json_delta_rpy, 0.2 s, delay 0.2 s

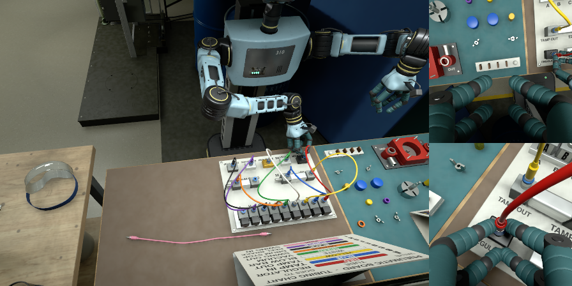R 431 98 924, 55 27 -79, 49 -87 4, 5, tips 19 -10 129, 19 11 130, -19 5 130, -19 -4 130. L 443 298 1175, 11 -2 -99, -15 -99 0, 17, tips 19 16 131, 19 -17 131, -19 -17 131, -19 17 131. Base. Camera 932 -371 1786, -56 11 -82, 16 99 3

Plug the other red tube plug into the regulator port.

{"right": {"position": {"x": 0.1, "y": 0.3, "z": -3.7}, "grip": 0.00}}
